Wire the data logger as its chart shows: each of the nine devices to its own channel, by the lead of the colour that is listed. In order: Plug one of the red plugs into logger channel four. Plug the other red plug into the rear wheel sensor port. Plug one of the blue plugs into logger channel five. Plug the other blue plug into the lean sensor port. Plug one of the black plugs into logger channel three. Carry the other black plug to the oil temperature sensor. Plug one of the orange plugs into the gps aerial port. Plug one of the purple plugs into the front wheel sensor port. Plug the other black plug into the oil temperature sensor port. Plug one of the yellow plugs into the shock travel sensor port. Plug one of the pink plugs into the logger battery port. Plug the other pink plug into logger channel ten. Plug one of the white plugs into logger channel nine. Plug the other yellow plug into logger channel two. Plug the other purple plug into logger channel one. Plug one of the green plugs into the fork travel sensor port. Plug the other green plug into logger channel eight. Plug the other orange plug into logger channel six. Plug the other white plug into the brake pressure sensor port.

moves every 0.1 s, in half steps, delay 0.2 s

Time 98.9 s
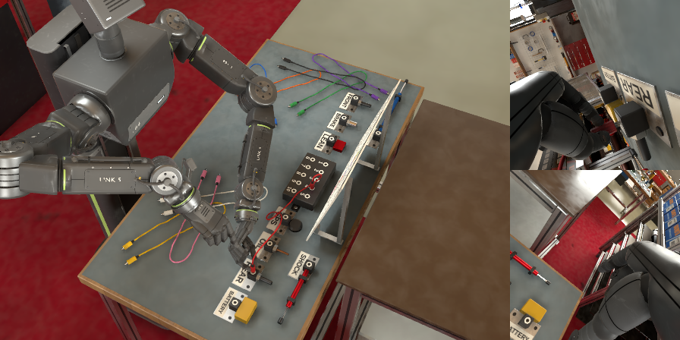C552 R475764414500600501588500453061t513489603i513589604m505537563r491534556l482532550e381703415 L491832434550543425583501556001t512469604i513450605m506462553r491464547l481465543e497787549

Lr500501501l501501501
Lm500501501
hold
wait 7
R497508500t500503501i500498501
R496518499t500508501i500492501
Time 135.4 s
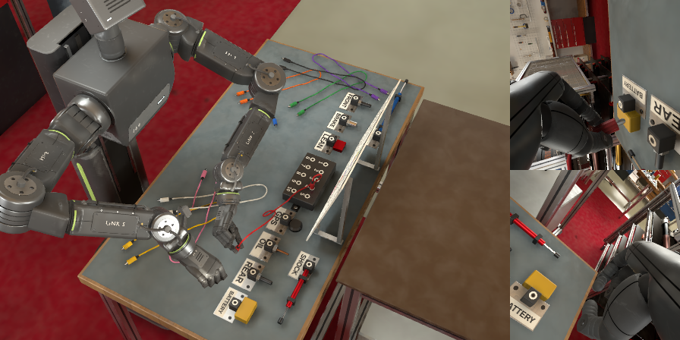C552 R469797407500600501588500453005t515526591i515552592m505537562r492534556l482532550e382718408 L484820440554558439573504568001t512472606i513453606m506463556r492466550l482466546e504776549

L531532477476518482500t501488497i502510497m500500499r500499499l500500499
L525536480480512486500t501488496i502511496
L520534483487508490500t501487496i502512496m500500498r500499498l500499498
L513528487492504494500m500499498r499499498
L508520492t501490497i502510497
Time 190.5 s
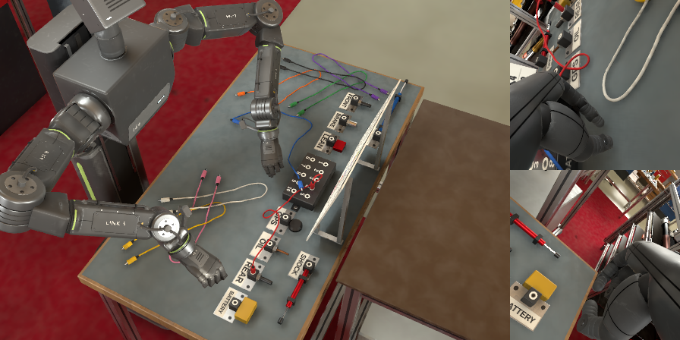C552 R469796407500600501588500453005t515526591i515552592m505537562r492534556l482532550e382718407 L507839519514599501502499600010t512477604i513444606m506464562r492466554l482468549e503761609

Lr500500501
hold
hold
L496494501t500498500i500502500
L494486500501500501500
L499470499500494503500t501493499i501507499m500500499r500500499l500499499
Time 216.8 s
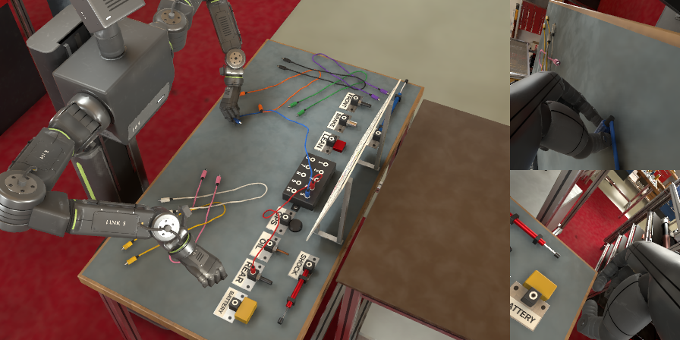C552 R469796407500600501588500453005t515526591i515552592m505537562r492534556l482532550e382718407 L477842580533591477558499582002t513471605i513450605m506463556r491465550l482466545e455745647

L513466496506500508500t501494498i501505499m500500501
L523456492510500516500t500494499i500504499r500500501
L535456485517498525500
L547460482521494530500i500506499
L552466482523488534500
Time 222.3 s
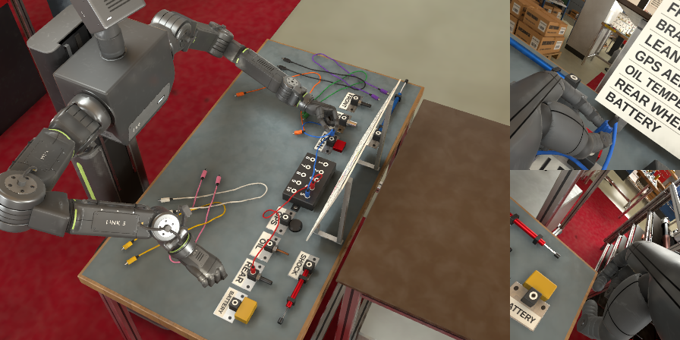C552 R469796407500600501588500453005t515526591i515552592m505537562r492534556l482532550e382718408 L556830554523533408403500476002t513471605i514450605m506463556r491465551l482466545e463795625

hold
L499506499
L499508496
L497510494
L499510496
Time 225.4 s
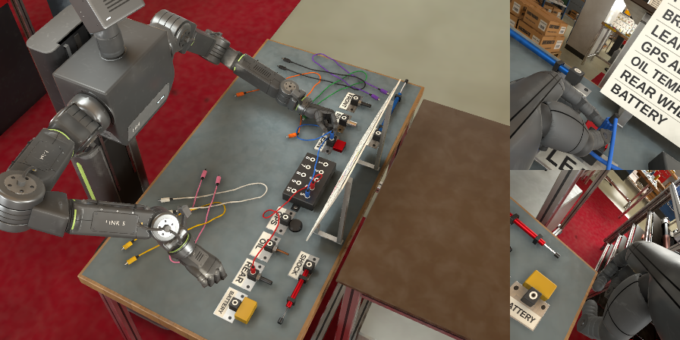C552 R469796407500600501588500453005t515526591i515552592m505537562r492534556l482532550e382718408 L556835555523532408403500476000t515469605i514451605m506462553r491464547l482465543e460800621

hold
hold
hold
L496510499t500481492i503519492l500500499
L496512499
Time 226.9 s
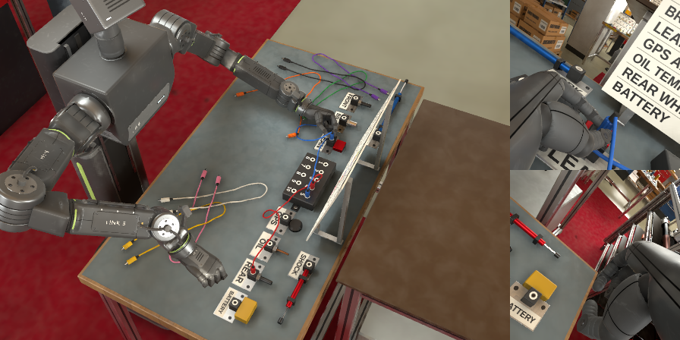C552 R469796407500600501588500453005t515526591i515552592m505537562r492534556l482532550e382718408 L555836554523532408403500476002t514470604i513448605m506463557r491466550l482466545e460801621

L494496528t499505500r500500502l500500501
L494494534t500501500i500499500m500500502l500500501
L494492534m500500501r500500501
L494494528i500501500l500500501
L496496518l500500501
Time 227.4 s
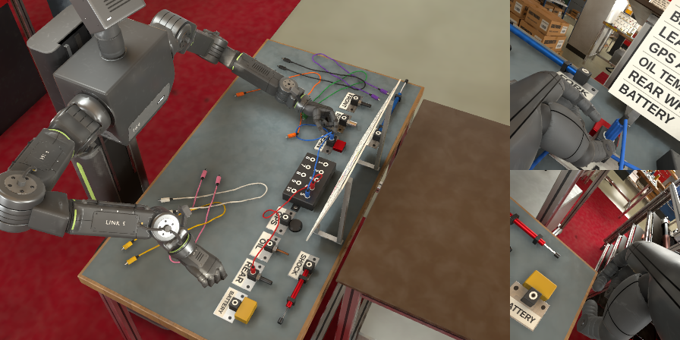C552 R469796407500600501588500453005t515526591i515552592m505537562r492534556l482532550e382718408 L555835559523533408403500476014t512479604i513442605m505463562r491466555l482467548e458800622

Ll500501502
hold
L499502501
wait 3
R499498501 L499498501
R499484501e501480501 L499484501e503478503
R499466501e501462501 L499466501e503460503
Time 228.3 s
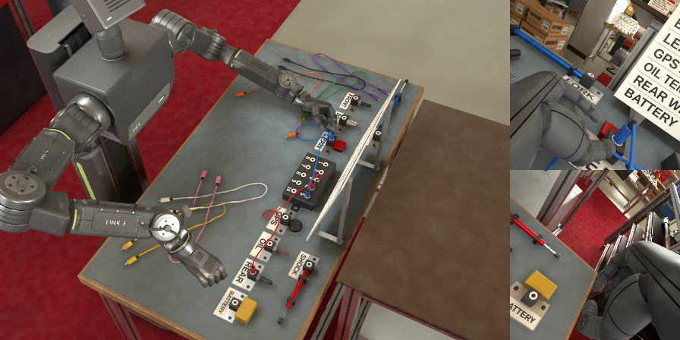C552 R469796407500600501588500453005t515526591i515552592m505537562r492534556l482532550e382718408 L554835562523533408403500476013t513479604i513442606m505463562r491466555l482468550e456799624

R499450501e499446501 L499450501e503444506
R497442500e497442503 L497442500e506438508
R497442500e497442503 L497442500e506438508
R499448501e501444501 L500450500e504444504
R499464501e504452499 L500464500e500456494
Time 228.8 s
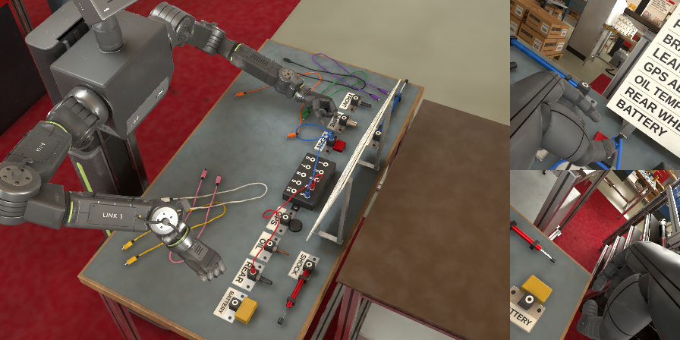C552 R469787407500600501588500453005t515526591i515552592m505537562r492534556l482532550e381708408 L554825562523532408403500476013t513479604i513442606m505463562r491466555l482468550e457788625

hold
hold
hold
hold
hold
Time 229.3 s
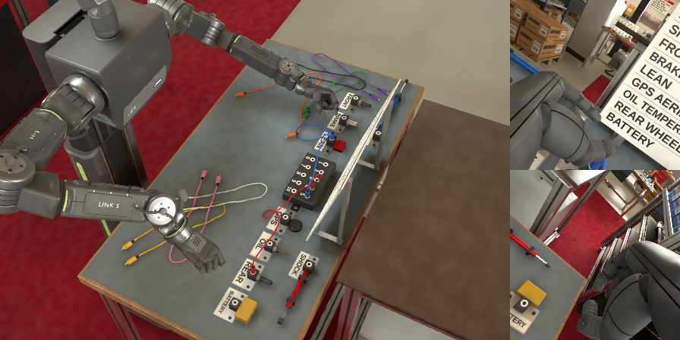C552 R469781407500600501588500453005t515526591i515552592m505537562r492534556l482532550e382703408 L554819562523533408403500476013t513479604i513442606m505463562r491466555l482468550e456784624

B500501500
B500508500
B500519500
B500531500
B500541501
B500549501
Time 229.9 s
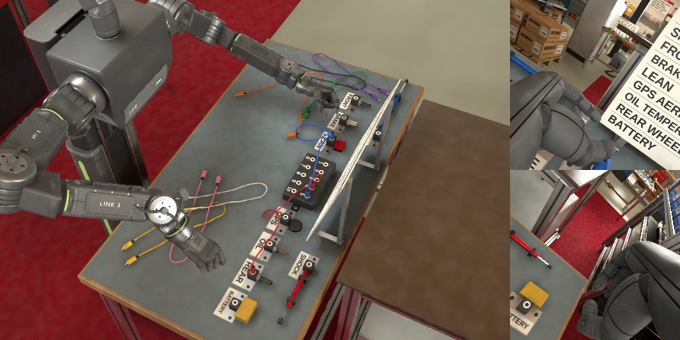C552 R471782410500600501588500453005t515526591i515552592m505537562r492534556l482532550e386702414 L556819566523533408403500476013t513479604i513442606m505463562r491466555l482468550e460784631

B500556501
B500560501
B500561501
B500560501
B500557501
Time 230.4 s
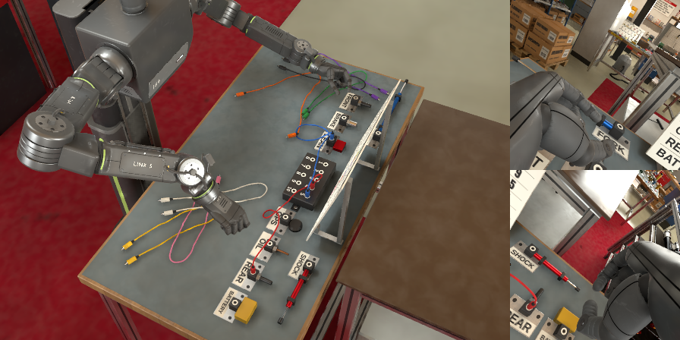C552 R485781438500600501589500454005t515526591i515552592m505537562r492534556l482532550e400703441 L570819593523533408403500475013t513479604i513442606m505463562r491466555l482468550e474783658

L497500500 B500551500
B500543500
B500534501
B500523501
B500511500
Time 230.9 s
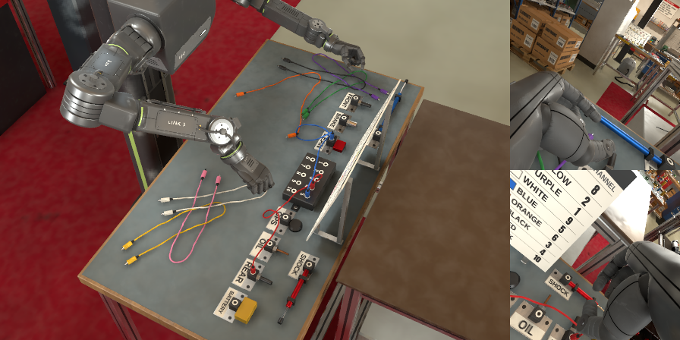C552 R499781464500600500589500454005t515526591i515552592m505537562r492534556l482532550e412703464 L584819619523532408403500475013t513479604i513442606m505463562r491466555l482468550e486783682

hold
hold
hold
hold
hold
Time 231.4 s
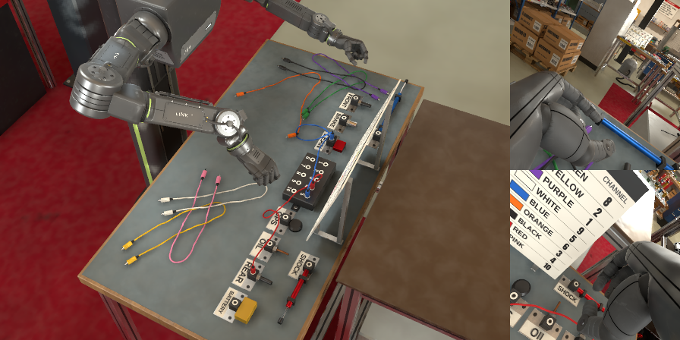C552 R500781466500600501589500454005t515526591i515552592m505537562r492534556l482532550e414703467 L585819622523533408403500475013t513479604i513442606m505463562r491466555l482468550e487783684

hold
hold
hold
L496494501500502500500i500501500
L492488503503506500500
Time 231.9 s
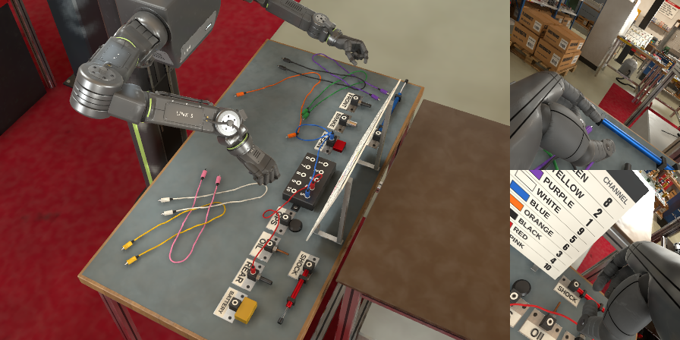C552 R501781467500600500589500454005t515526591i515552592m505537562r492534556l482532550e414702467 L585819622523532408403500475013t513479604i513442606m505463562r491466555l482468550e487783684

L487486507507512501500
L483488508510520501500
L477490511513526501500
L473492513516532501500
L469494514518536501500
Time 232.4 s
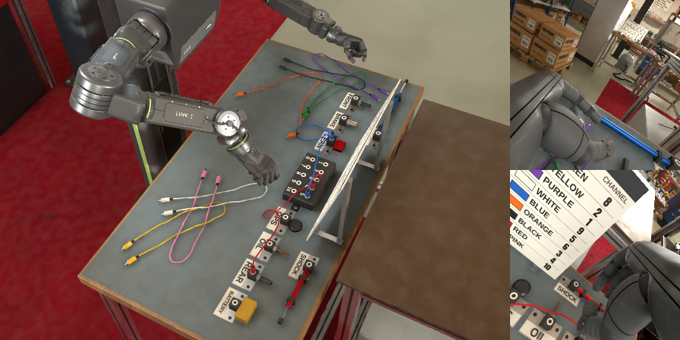C552 R501781467500600501589500454005t515526591i515552592m505537562r492534556l482532550e414702467 L583817623517536408402500481013t513479604i513443606m505463562r491466555l482468550e488779688

L466494514521540501500
L463496514521542499500
L462498513521542499500
L465498513521542496500e523458517
L467498513521540496500
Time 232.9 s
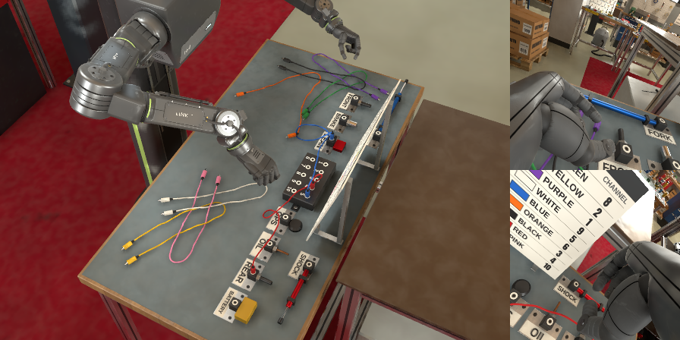C552 R501781467500600501589500454005t515526591i515552592m505537562r492534556l482532550e414702467 L576816626493548413400500508013t513478604i513443606m505463562r491466555l482468550e492770693

L467500513520542494500
L466502511518542493500
L463504511520542492500
L462504513518540490500
L460504511518540490500
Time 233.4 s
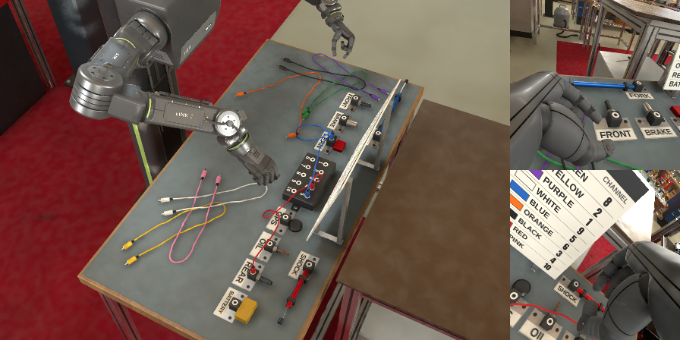C552 R501781467500600501589500454005t515526591i515552592m505537562r492534556l482532550e414703467 L567816629468563429409500541013t513478604i513443606m505463562r491466555l482468550e496762696

L462502510517542489500e516470504
L463502508516542487500
L465502510516542487500
L463504511516540484500
L462506510514540483500
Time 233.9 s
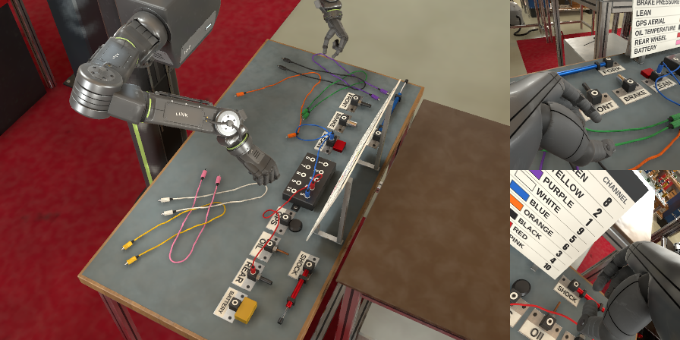C552 R501781467500600500589500454005t515526591i515552592m505537562r492534556l482532550e414702467 L559817632456574450426501567013t513478604i513443606m505463562r491466555l482468550e499757697

L460506508513540484500
L459508510511542483500
L459510510511542483500
L460512511510542482500e504476507
L459512513509540480500
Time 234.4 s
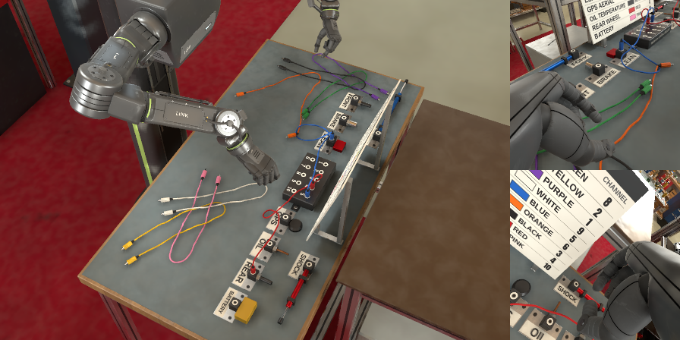C552 R501781467500600501589500454005t515526591i515552592m505537562r492534556l482532550e414702467 L551818634454584473450501586013t513478604i513443606m505463562r491466555l482468550e500753698

L458512511507540482500
L455510511506540480500
L456510510506542480500
L456512510503542480500
L458514511503540480500
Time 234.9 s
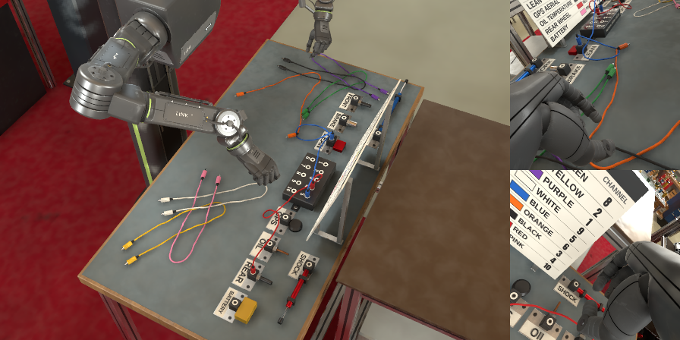C552 R501781467500600501589500454005t515526591i515552592m505537562r492534556l482532550e414703467 L543820637460591489475500597013t513478604i513443606m505463562r491466555l482468550e499750699

L458514511501540479500
L459514513500540480500e480496508
L458516514497540480500
L458518514497540480500
L458520514496542479500
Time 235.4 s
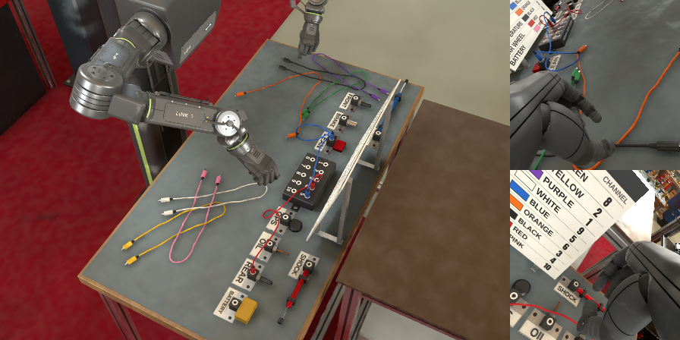C552 R501781467500600501589500454005t515526591i515552592m505537562r492534556l482532550e414703467 L534823640474597501506500600013t513478604i513443606m505463562r491466555l482468550e496749701

L458522514494542480500
L459524513493540482500
L462528513494536483500e477504506
L467530513494532486500
L472532511494526489500
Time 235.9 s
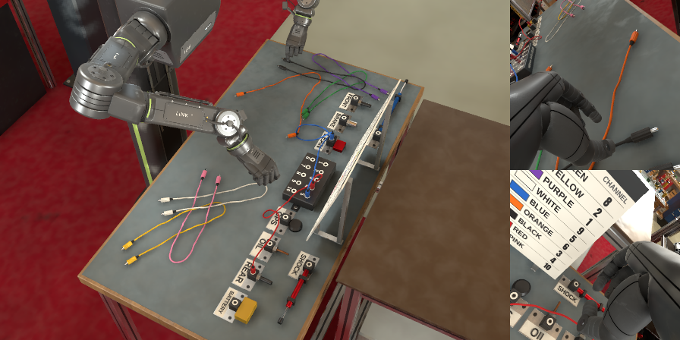C552 R501781467500600501589500454005t515526591i515552592m505537562r492534556l482532550e414702467 L525827643490599503536501593013t513478604i513443606m505463562r491466555l482468550e489751703

L479532507494518492500
L487528504497510494500
L493518501
hold
hold
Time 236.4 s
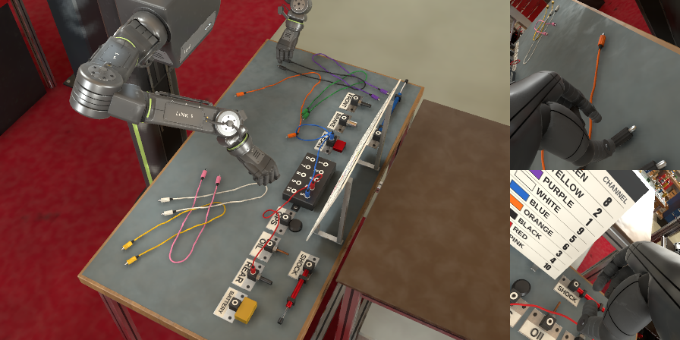C552 R501781467500600501589500454005t515526591i515552592m505537562r492534556l482532550e414702467 L520834645499600500552501585013t513478604i513443606m505463562r491466555l482468550e486753703

hold
L500508500
L501516499
L504526499
L503532497e511512494
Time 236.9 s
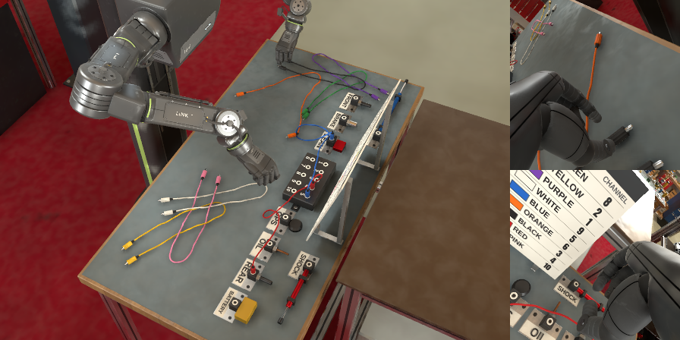C552 R501781467500600501589500454005t515526591i515552592m505537562r492534556l482532550e414702467 L520835645499600500553500585013t513478604i513443606m505463562r491466555l482468550e486753703

L501534499
L501530499
L500524500
L499518501
hold
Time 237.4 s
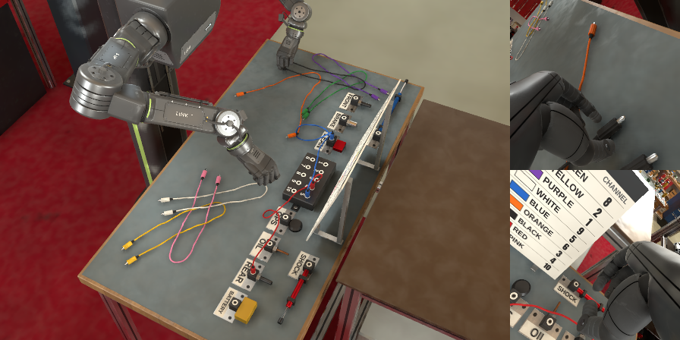C552 R501781467500600501589500454005t515526591i515552592m505537562r492534556l482532550e414703467 L521842644499600500553500585013t513478604i513443606m505463562r491466555l482468550e488758701

hold
hold
Lt500498500i500503500
Lt500495500i500505500
Li500506500
Lt500496500i501507500
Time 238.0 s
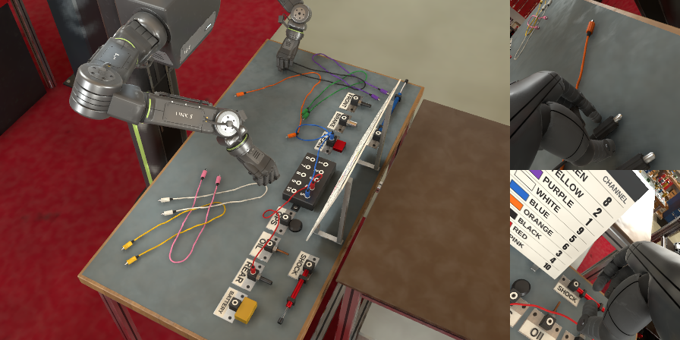C552 R501781467500600501589500454005t515526591i515552592m505537562r492534556l482532550e414703467 L521842644499600500553500585012t513478604i513444606m505463562r491466555l482468550e488758701

Lt500496500i501508499
Lt500496500i501509499
Lt500496500i501509499
Lt500498499i501505498
Lt500494498i501508497m500500498r500500498l500499498
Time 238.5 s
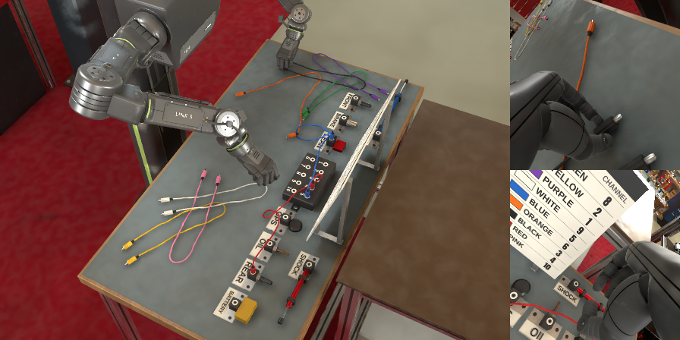C552 R501781467500600501589500454005t515526591i515552592m505537562r492534556l482532550e414703467 L521842644499600500553501585004t513472605i513449606m505463562r491466555l482468550e488758701

Lm500500497l501500498
Lt500492498i501508498r500500497l501500498
Lt501493498m500500497l501500498
Lr500500498l500500498
Lm500500497r500500498l500500498
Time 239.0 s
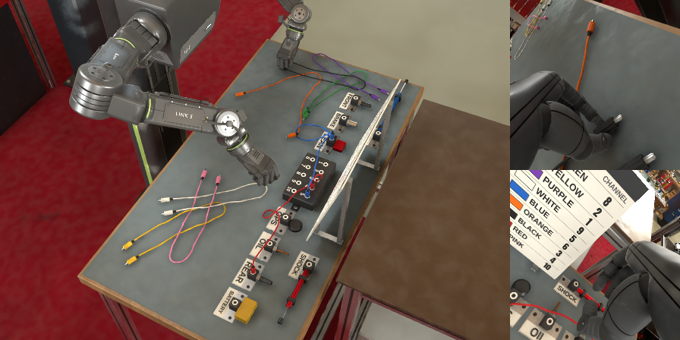C552 R501781467500600501589500454005t515526591i515552592m505537562r492534556l482532550e414703467 L521842644499600500553500585003t513472604i513450606m505463560r491466553l483467548e488758701

hold
hold
L501506501504500507500
L503506500510500516500m500500499r500499499l500499499
L506506497516500524500
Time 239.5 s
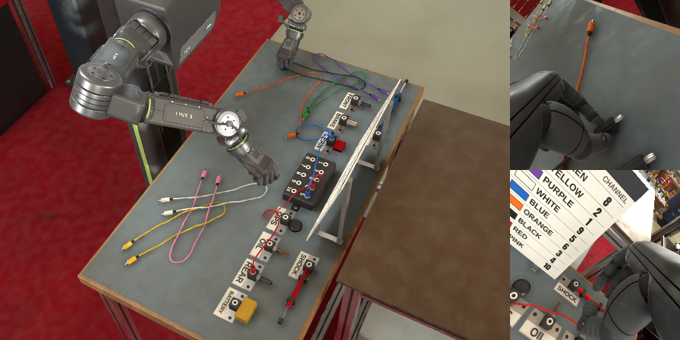C552 R501781467500600501589500454005t515526591i515552592m505537562r492534556l482532550e414703467 L521842644499600500553500585003t513472604i513451606m505463557r492466551l482467546e488758701

L506508497520500531500e544520473
L506508497521500535500e550522468
L506508500523500537500e550524465
L504508499523500537500e548526463
L503508497524500535500e555516462
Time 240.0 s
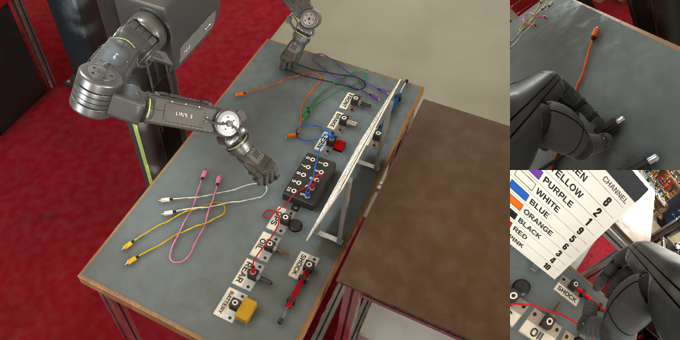C552 R501781467500600501589500454005t515526591i515552592m505537562r492534556l482532550e414702467 L521842644476596514553501585003t513472604i513451606m505463556r492466550l482466545e497763695

L503510497521500533500e561500465
L503510500518500527500e561488468
hold
hold
hold
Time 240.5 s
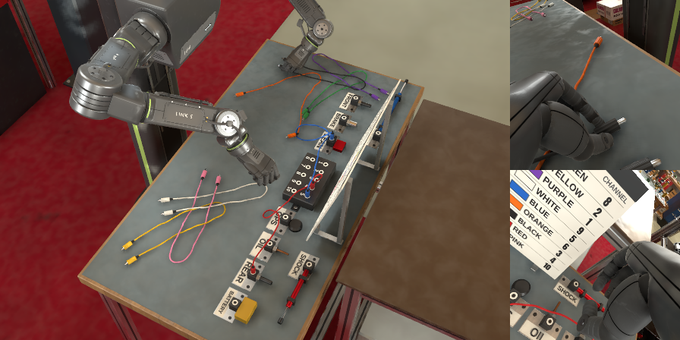C552 R501781467500600501589500454005t515526591i515552592m505537562r492534556l482532550e414703467 L522843643455585527553501585003t514472604i513452606m505463556r492466550l482466545e509764687

hold
hold
L499506504501500501500
hold
hold
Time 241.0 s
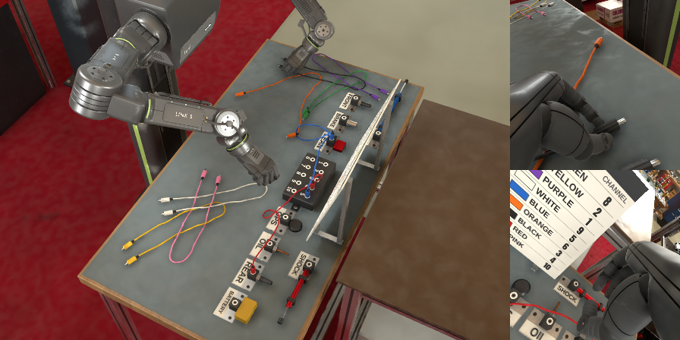C552 R501781467500600501589500454005t515526591i515552592m505537562r492534556l482532550e414703467 L522843643455585527553501585003t514472604i513451606m505463556r492466550l482466545e510764687

hold
hold
hold
hold
hold
